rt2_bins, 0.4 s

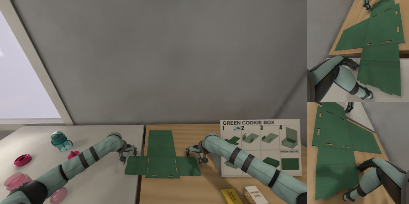R 559 -176 780, -14 -14 -98, 70 69 -20, 71, tips 13 -2 105, 18 81 105, 3 83 105. L 522 211 780, -17 11 -98, -82 53 20, 71, tips 13 2 105, 18 -81 105, 3 -82 105. Base. Camera 162 12 1382, 87 11 -49, 12 -99 -2

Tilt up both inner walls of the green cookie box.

0 84 115 127 129 128 156 32 128 128 128 128 128 128 129 127 128 101 125 128 129 127 75 33 128 128 128 128 128 128 128 129 128 128 128 128
